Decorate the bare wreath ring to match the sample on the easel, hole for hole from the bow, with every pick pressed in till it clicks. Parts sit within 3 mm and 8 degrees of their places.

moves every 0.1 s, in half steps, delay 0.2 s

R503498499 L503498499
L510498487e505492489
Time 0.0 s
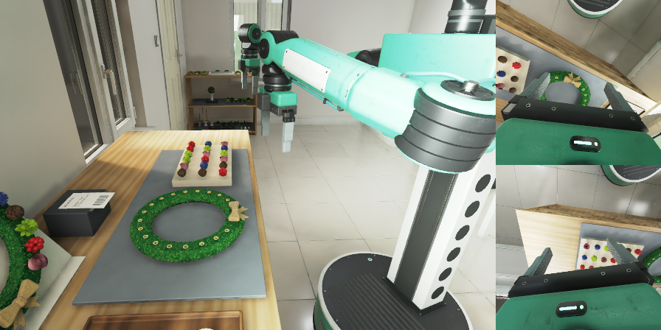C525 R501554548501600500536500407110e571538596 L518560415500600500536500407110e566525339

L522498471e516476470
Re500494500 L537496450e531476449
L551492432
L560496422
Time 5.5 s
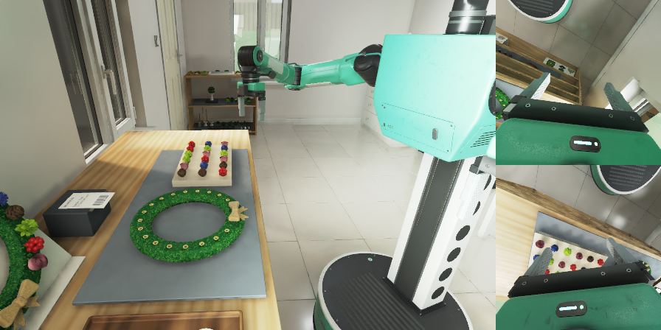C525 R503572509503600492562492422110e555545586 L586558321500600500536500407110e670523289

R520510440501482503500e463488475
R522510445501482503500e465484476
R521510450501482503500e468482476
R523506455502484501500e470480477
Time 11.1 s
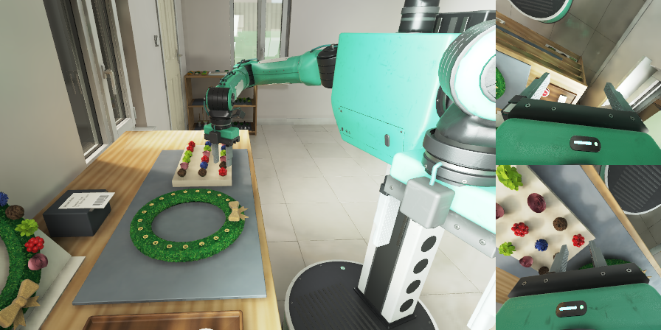C525 R479600466500600500586500448042e499537557 L549558307500600500536500407110e634522275

R502534504
R502526504
R501518503
R502510501
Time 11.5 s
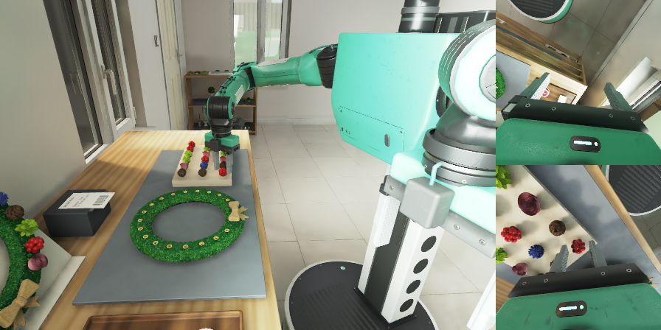C525 R479607467501600500586500448042e499540557 L549558307500600500536500407110e634522275

hold
hold
R500498500500500500460
R500498500500500500460
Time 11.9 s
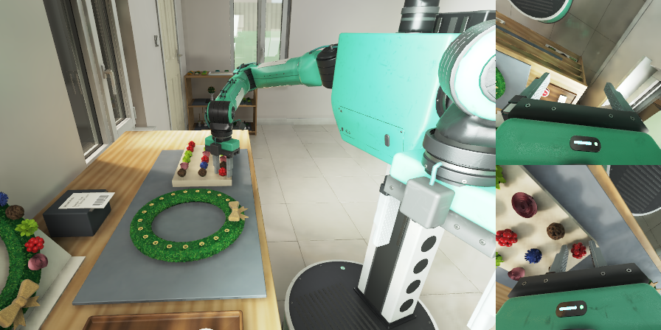C525 R479610467501600500586500448042e499541557 L549558307500600500536500407110e634522275

R502498501500500500461
hold
hold
hold
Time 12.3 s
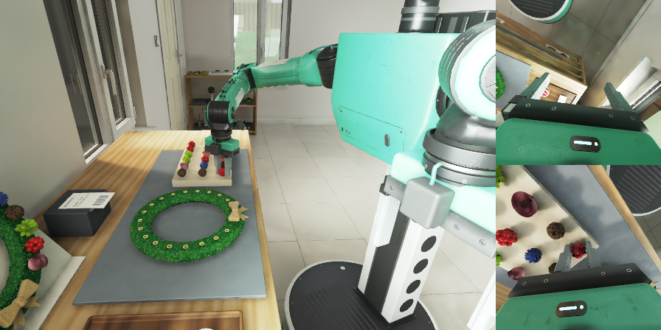C525 R479610467501600500586500448028e499541557 L549558307500600500536500407110e634522275

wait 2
R500490500e495490497
R500482500
R502472501
R502464501
R503454502
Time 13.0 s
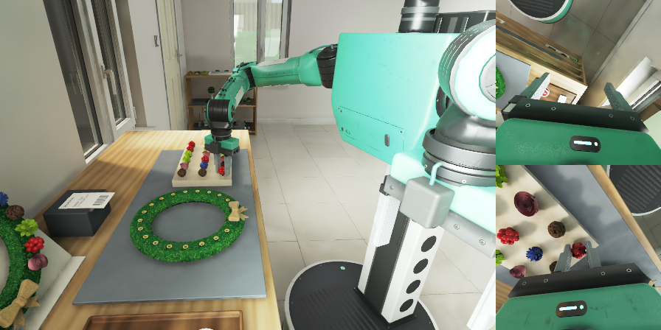C525 R479608467501600500586500448028e499540557 L549558307500600500536500407110e634522275

R503446502
R502450501
R502458501
R502476501
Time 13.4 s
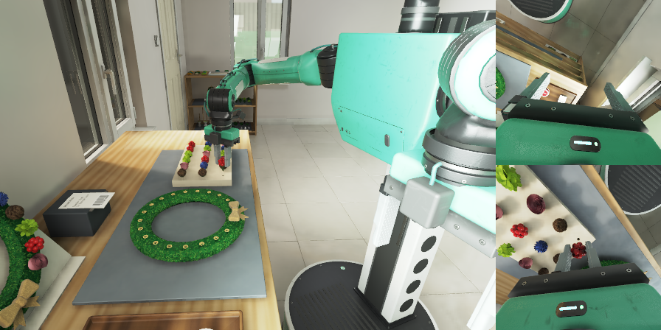C525 R479599467500600500586500448028e499537558 L549558307500600500536500407110e634522275

R502490501
R502498501
hold
hold
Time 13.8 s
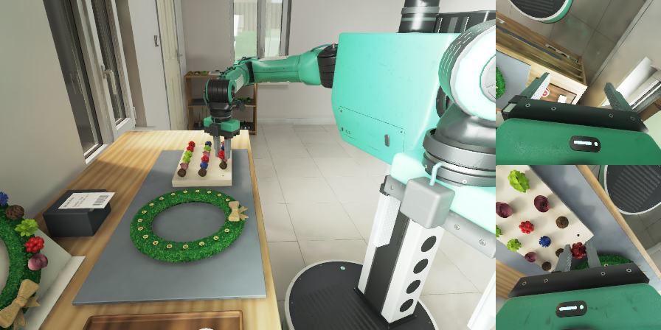C525 R479594467501600500586500448028e499535558 L549558307500600500536500407110e634522275

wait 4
R504496490
R504492479
R505494465
R507496458
R508496444
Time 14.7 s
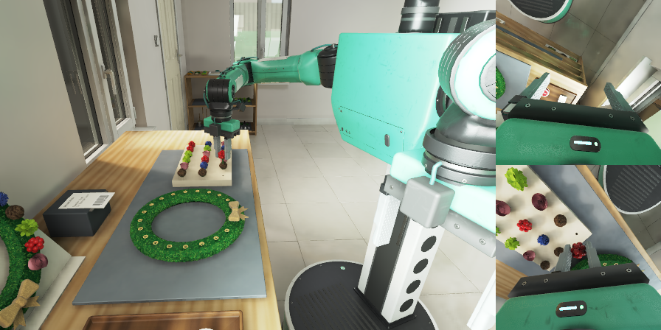C525 R479593464501600500586500448028e496536554 L549558307500600500536500407110e634522275

R507496434
R509498424e453508424
R513498414
R515498406
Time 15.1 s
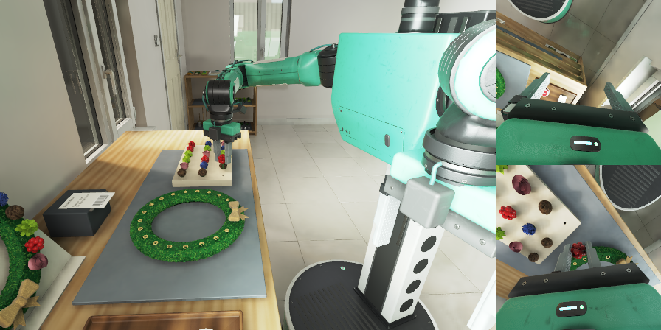C525 R481592451501600501586500448028e487538542 L549558307500600500536500407110e634523275

R516498402
R515498399
R516498397499500502500
R515500399
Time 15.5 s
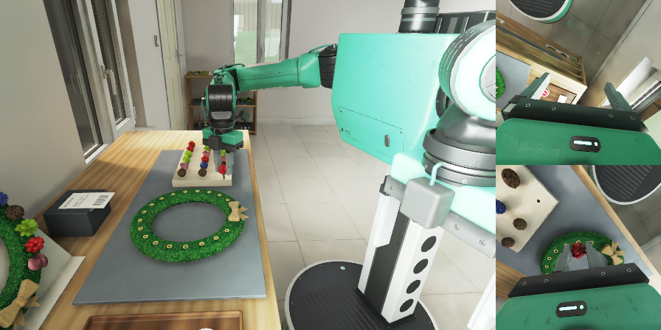C525 R483592434501600501586500448028e480541526 L549558307500600500536500407110e634523275

R513500402e483504398
R509500409e488500404
R507498415e493500411
R509502424
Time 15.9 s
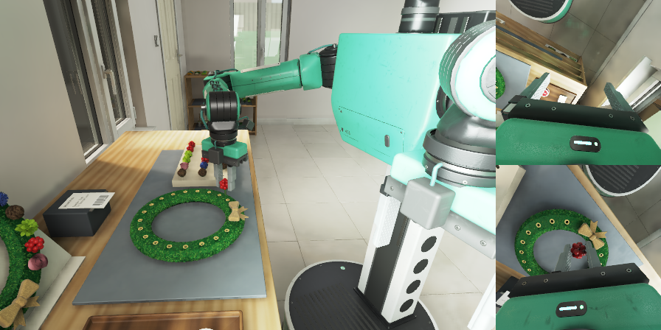C525 R486593412500600501586500448028e475543504 L549558307500600500536500407110e634522275

R510504434
R510514450
R506522466
R503528483
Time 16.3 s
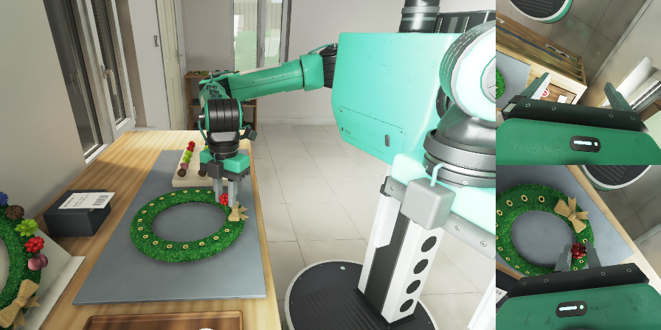C525 R487593395500600501586500448028e474543487 L549558307500600500536500407110e634522275

R500526496
R501516503
hold
hold
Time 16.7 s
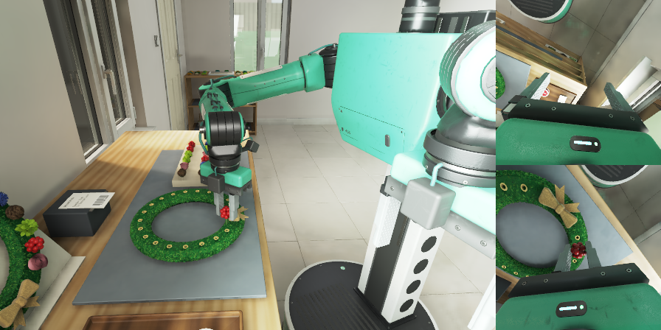C525 R488599390500600501586500448028e475546482 L549558307500600500536500407110e634522275

R501498503
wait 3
R501500503
R500504504
R501508505
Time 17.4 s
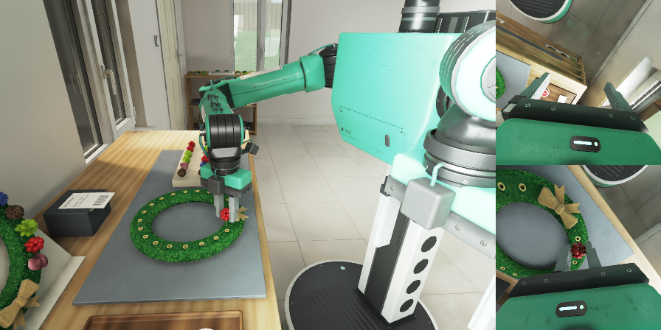C525 R488600390500600500586500448028e475547482 L549558307500600500536500407110e634522275

R501508505
R502510504
R501510503
R501510503
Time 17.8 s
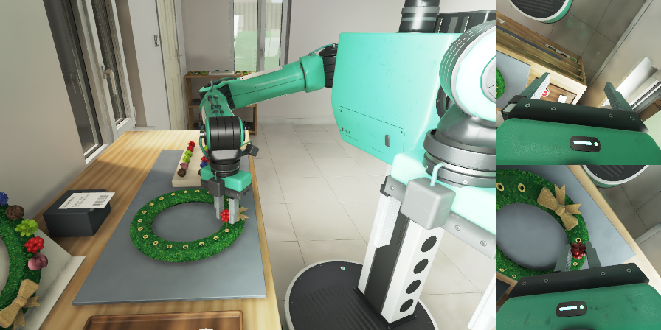C525 R488601391500600501586500448028e475548483 L549558307500600500536500407110e634522275

R501510503
R501510503
R501510503
R502508501
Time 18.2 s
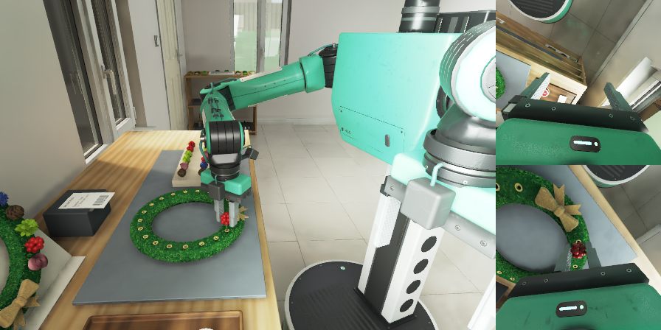C525 R488604391500600501586500448028e475549483 L549558307500600500536500407110e634522275

R502508501
R501506503
R501506503
R501504503
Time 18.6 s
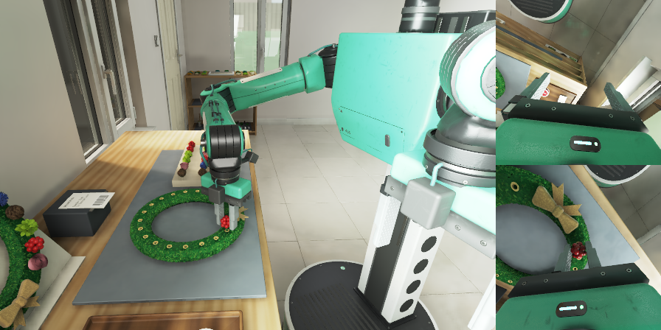C525 R488606391500600501586500448028e476550483 L549558307500600500536500407110e634522275

R501504503
R501504503
R501506503
R501506503
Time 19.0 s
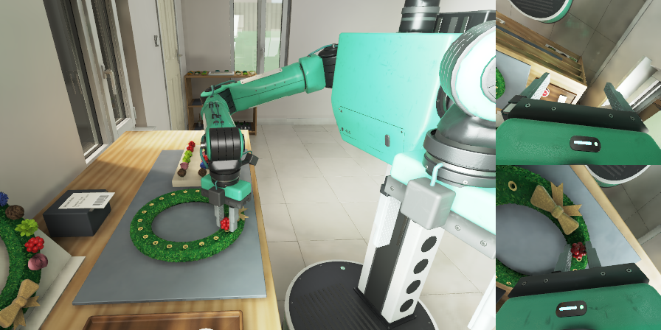C525 R488607391500600500586500448028e476551483 L549558307500600500536500407110e634522275

hold
hold
hold
R501500503
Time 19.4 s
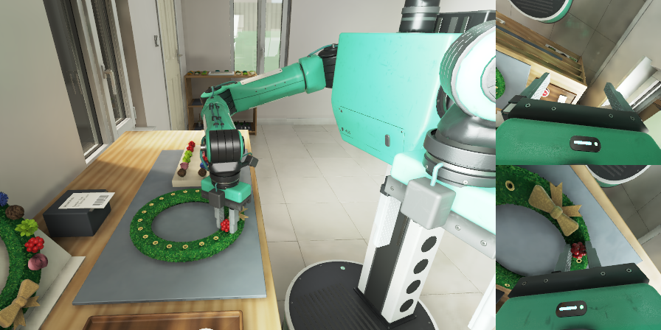C525 R488608391500600500586500448028e476551483 L549558307500600500536500407110e634522275

R502502501
hold
hold
hold
hold
hold
R502500501
R502498501
R502496501
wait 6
R501498503500500500514
R501498503500500500511
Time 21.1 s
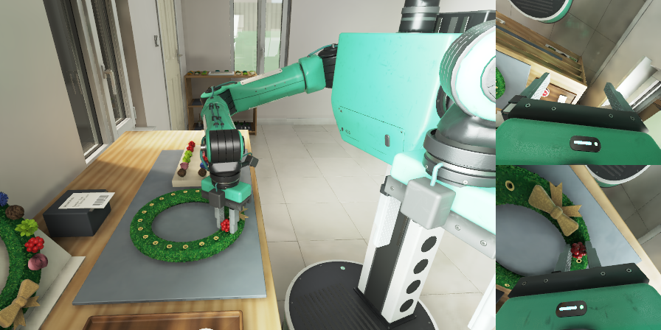C525 R488608391501600500586500448028e476551483 L549558307500600500536500407110e634522275

hold
hold
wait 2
R499488502
R499474502e495482497
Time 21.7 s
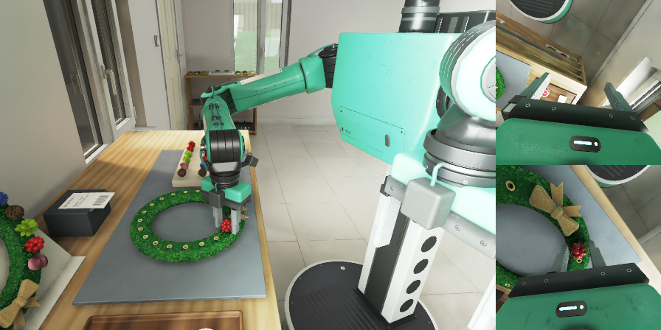C525 R488608391501600500586500448039e476551483 L549558307500600500536500407110e634522275

R501460503
R500454507
R495452523500504500500
R489454545500506500500
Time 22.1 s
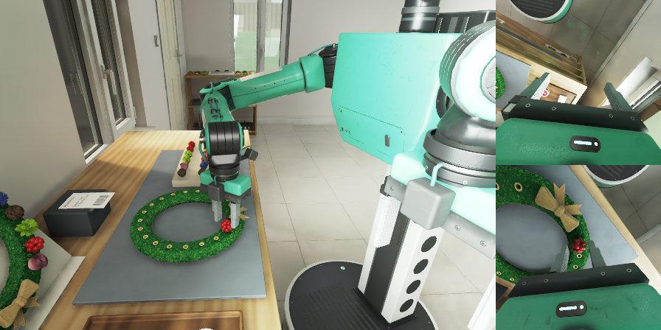C525 R488603391501600500586500448039e475548483 L549558307500600500536500407110e634522275

R481468570500508500500
R475484588500508500500
R471494597500508500500
R471498602500508500500e511488598
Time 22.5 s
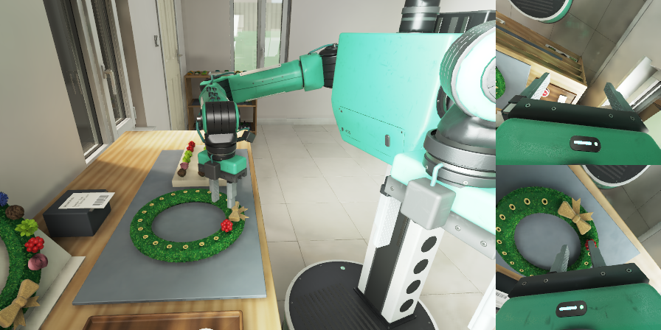C525 R484595401500600500583500444039e474544491 L549558307500600500536500407110e634522275

R470500603500510500500
R470500603500510500500
R469500605503510499500
R467496604502510501500
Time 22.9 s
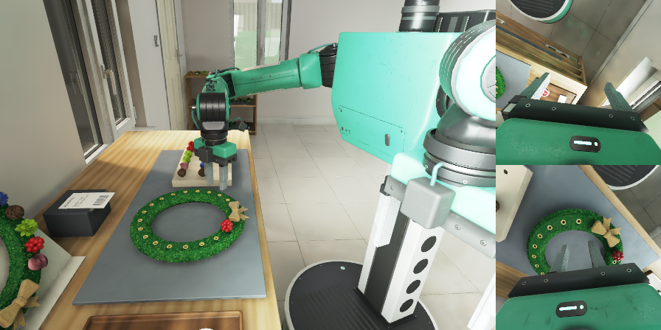C525 R478595422500600500579500439039e476542513 L549558307500600500536500407110e634522275

R467496604500510500500
R469496605500510500500
R471498604501508498500e544478585
R472498603500508500500
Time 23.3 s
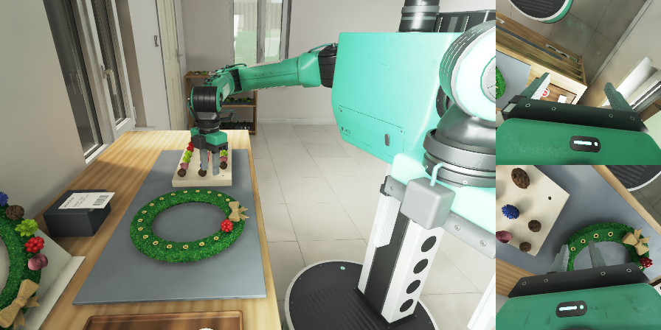C525 R470594447500600500574500433039e486540539 L549558307500600500536500407110e634522275

R470498599500510500500
R470502594502510501500
R472512584502508501500
R479526569500506500500
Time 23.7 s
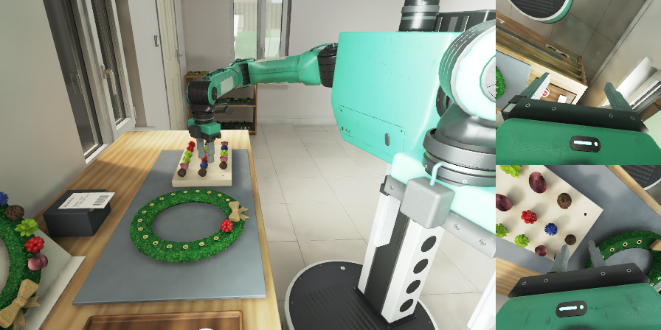C525 R465594465501600500570500429039e494536551 L549558307500600500536500407110e634522275

R489540549500506500500
R494548529
R497548512
R499540502
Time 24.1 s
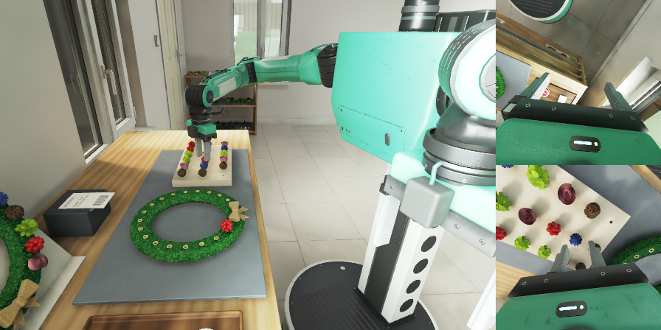C525 R461601478500600500567500426039e502536561 L549558307500600500536500407110e634522275

R501530498
R502520501
R502510501
hold
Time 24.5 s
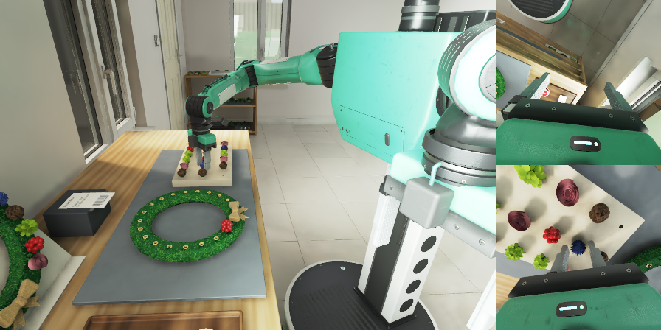C525 R460609479500600500567500426039e502538560 L549558307500600500536500407110e634522275

hold
hold
R502498501500500500461
hold
hold
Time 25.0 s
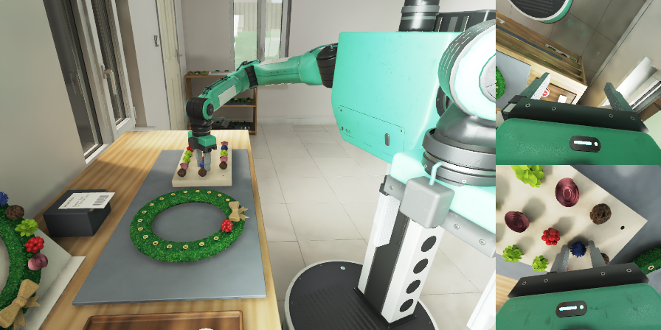C525 R460610479500600500567500426039e502539560 L549558307500600500536500407110e634522275

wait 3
R502490501
R502480501
R502470501
R502462501
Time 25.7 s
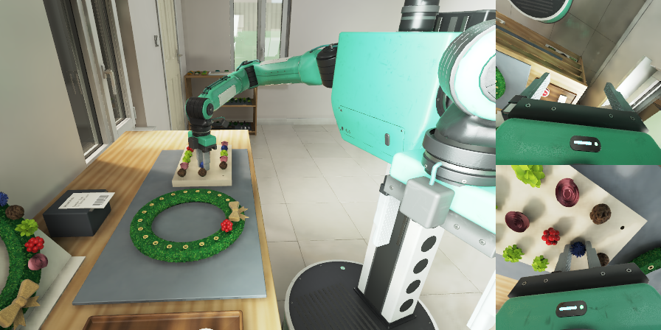C525 R460609479500600500567500426028e502538561 L549558307500600500536500407110e634522275

R502450497e494480499
R505442489
R510446464
R515458437
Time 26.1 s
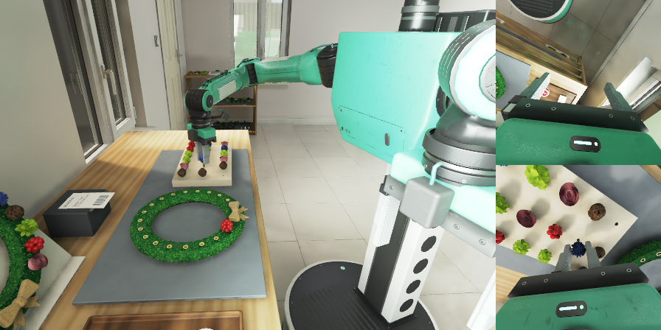C525 R460602478500600500567500425028e502536561 L549558307500600500536500407110e634522275

R520476414
R524490402
R528498397
R526498396e445514413
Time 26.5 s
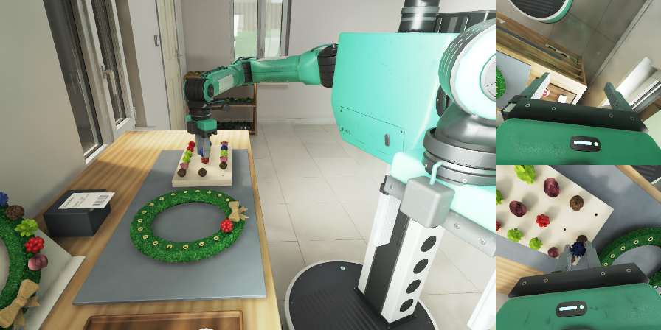C525 R463593466500600501567500425028e495536554 L549558307500600500536500407110e634522275

R526498396e450510409
R526498396e455512405
R527500395e460514401
R526502396
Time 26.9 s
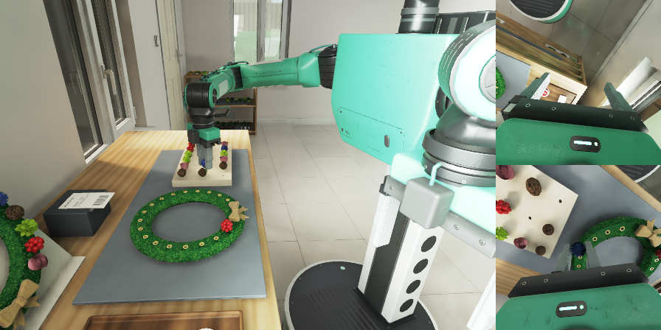C525 R469593442501600501567500425028e482539531 L549558307500600500536500407110e634522275

R526498396
R523498397
R522496399
R520496402e487502398
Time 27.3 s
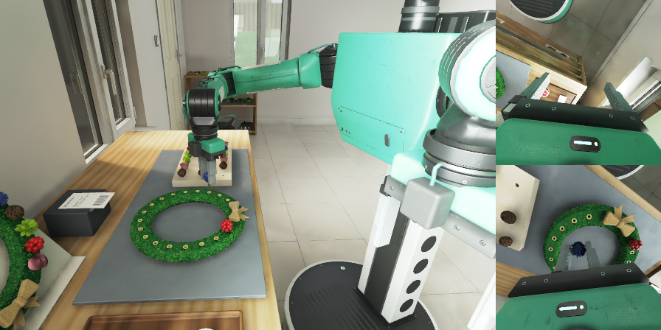C525 R473593422501600501567500425028e477542515 L549558307500600500536500407110e634522275

R519496408e492498406
R516496416e498500415
R517500426e503504422
R517508433e506506429
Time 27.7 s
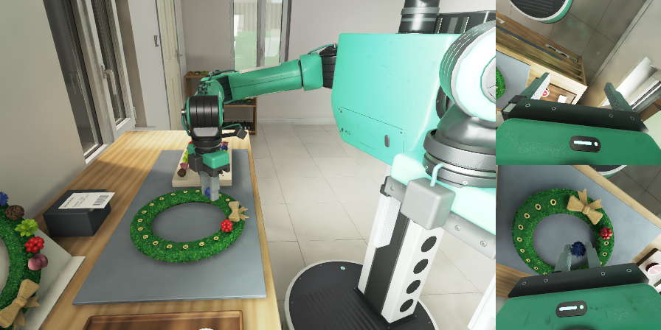C525 R477593399501600501567500425028e474542489 L549558307500600500536500407110e634523275

R516518447
R512524461
R505526480
R502524492
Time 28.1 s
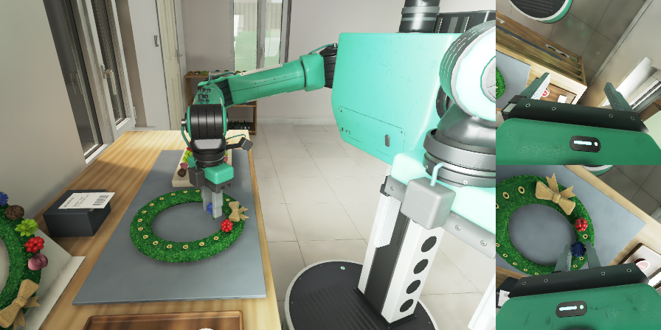C525 R480594386501600501567500426028e475543479 L549558307500600500536500407110e634522275

R502514501
hold
hold
hold
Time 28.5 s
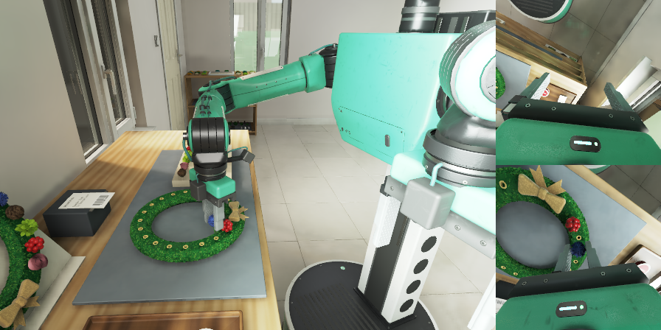C525 R481600383500600501567500426028e476546476 L549558307500600500536500407110e634522275

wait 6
R502500501
R503504502
R503508502
R503510502
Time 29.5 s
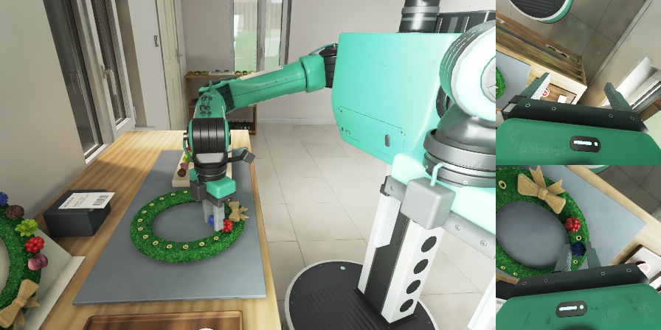C525 R481600383500600501567500426028e476546476 L549558307500600500536500407110e634522275

R504510500
R503508502
R502508501
R501510503
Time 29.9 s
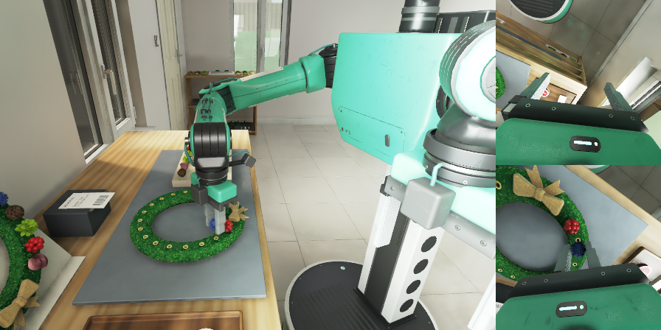C525 R482602383500600501567500426028e476548476 L549558307500600500536500407110e634522275

R501510503
R501510503
R501510503
R503510502
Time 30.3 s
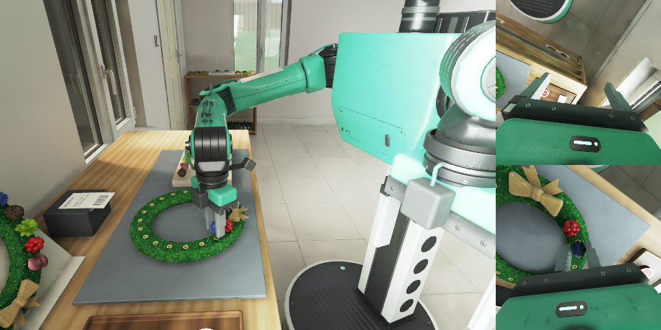C525 R482604383500600501567500426028e476549476 L549558307500600500536500407110e634522275

R502508501
R502506501
R502506501
R503506502
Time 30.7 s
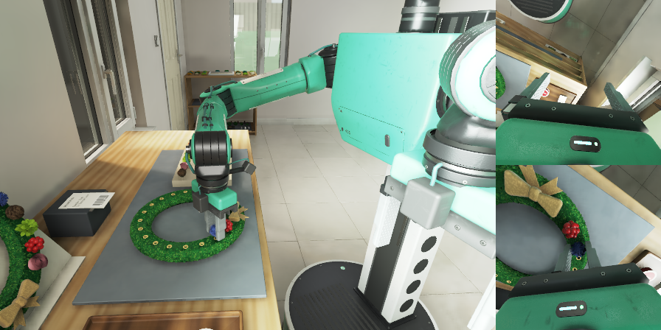C525 R482607383500600501567500425028e477550476 L549558307500600500536500407110e634522275

R502506501
R501504503
R501502503
hold
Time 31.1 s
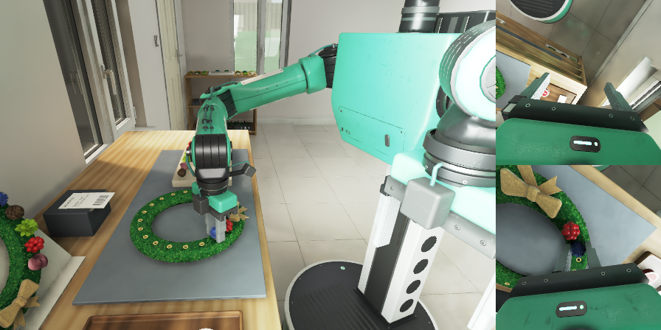C525 R482608383500600501567500426028e477551476 L549558307500600500536500407110e634522275

hold
R502498501
R502496501
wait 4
R501496503
hold
hold
R501498503500500500515
R501498503500500500511
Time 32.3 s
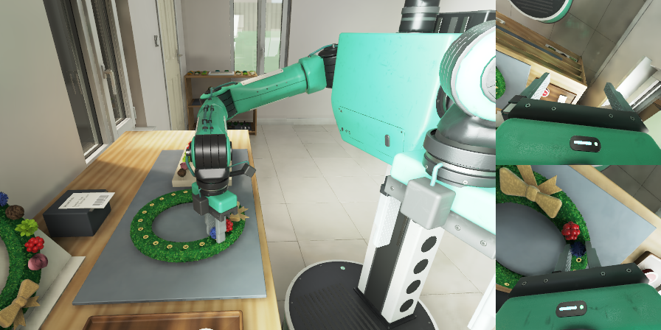C525 R482608383501600500567500426028e477551476 L549558307500600500536500407110e634522275

hold
hold
hold
hold
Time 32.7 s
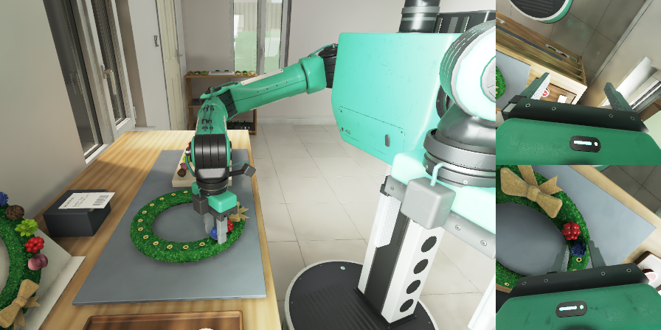C525 R482608383501600500567500425039e477551476 L549558307500600500536500407110e634522275

R502486501
R502474501
R502462501
R500456507500502500500e493474500
R493454526500504500500
R485456547500504500500
